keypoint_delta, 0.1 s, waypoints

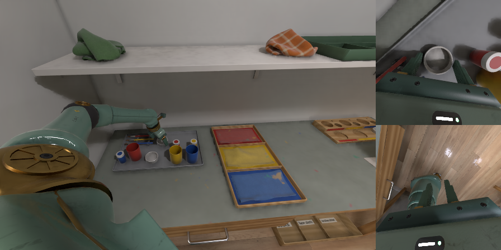R 408 485 -33, 4 100 4, 75 0 -66, 30. L -155 598 592, 18 97 18, 70 0 -71, 76. Base. Head 41 39. Camera 628, 0 63 78, 100 0 0

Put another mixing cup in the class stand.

R499500500501501501502501501 L500499499496501505505500497 B500500500 E497501
